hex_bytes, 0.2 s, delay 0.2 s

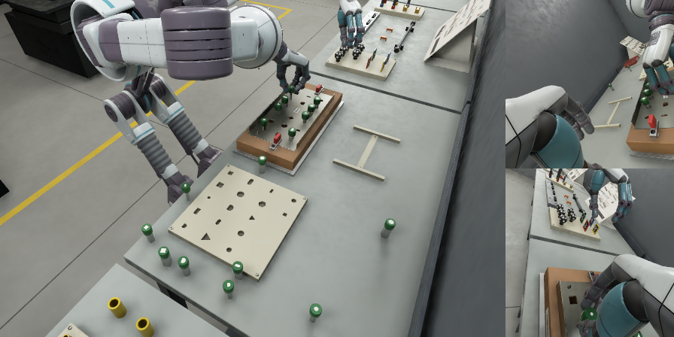R 134 621 1019, 2 100 4, 91 -3 41, 14, tips 21 41 153, 34 75 154, 9 75 154. L 356 538 1198, 7 91 -40, -15 41 90, 50, tips 21 -23 154, 30 -93 154, 6 -93 154. Base. Camera 1567, 0 71 70, 100 0 0

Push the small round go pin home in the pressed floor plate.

8017FA849800800800FFF80080080080080080080080080080080080080080080095B800800800800800800800800800800800800
